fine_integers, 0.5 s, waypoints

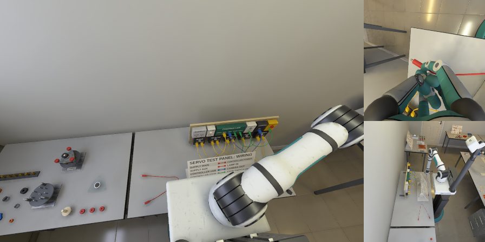R 165 -470 914, -11 -50 -86, 71 56 -42, 17, tips 0 32 87, 5 -5 143, -7 -8 126, -6 3 143, 18 4 103. Base. Camera 13 173 1875, 59 -9 -80, -14 -99 0
16519,-46974,91367,11767,26781,-7939,1692,0,3196,8718,485,-492,14284,-724,-797,12597,-609,270,14273,1819,382,10296,0,0,0

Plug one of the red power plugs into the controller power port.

18303,-49634,109941,11618,26245,-9340,2543,0,2802,9989,-1125,501,12881,-1288,-1753,11081,812,-979,12813,1992,611,9290,3,1,-1
